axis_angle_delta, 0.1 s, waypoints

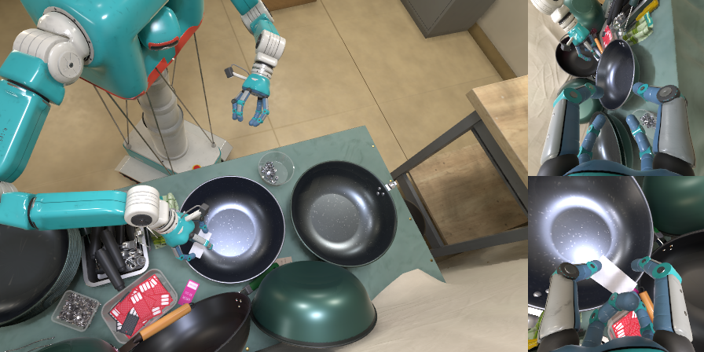R 458 -445 151, 54 4 -84, 4 -100 -2, 56, tips 0 -35 124, 36 0 123, 0 35 124, 17 0 79. L 415 -90 231, 13 -86 -50, -92 8 -38, 56, tips 0 39 122, 31 0 122, 0 -31 122, -31 0 122. Camera 577 -544 987, -5 39 -92, 89 43 13

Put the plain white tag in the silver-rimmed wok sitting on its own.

right position: 1.4 4.0 -2.0; rotation: -0.06 -0.25 0.97 3.9; gripper: 4.1; thumb: 0.0 0.3 -0.2; index: 0.0 0.0 0.0; middle: 0.0 -0.4 -0.1; ring: 0.0 0.0 0.1
left position: 1.3 -2.7 -3.0; rotation: 0.74 -0.59 0.31 4.0; gripper: 4.8; thumb: 0.0 -0.4 0.0; index: -0.1 0.0 0.0; middle: 0.0 0.1 0.0; ring: 0.1 0.0 0.0
